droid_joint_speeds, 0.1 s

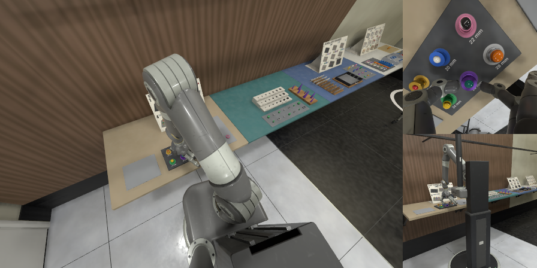R joints -30 38 -9 128 11 20 132, 432 143 37, -2 -3 -100, -63 -77 3, 40, tips 0 -33 158, 30 123 159, 0 31 160, -30 125 157. Torso joints 863. Base. Camera 9 137 871, 55 -16 -82, -28 -96 0

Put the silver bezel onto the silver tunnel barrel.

[-0.05, -0.10, -0.05, 0.02, -0.04, 0.10, -0.01, 0.74, 0.000, 0.000, 0.000, 0.000, 0.007, -0.013, 0.000, 0.000, 0.000, 0.000, 0.000, 0.000, 0.000, 0.000, 0.000, 0.00]
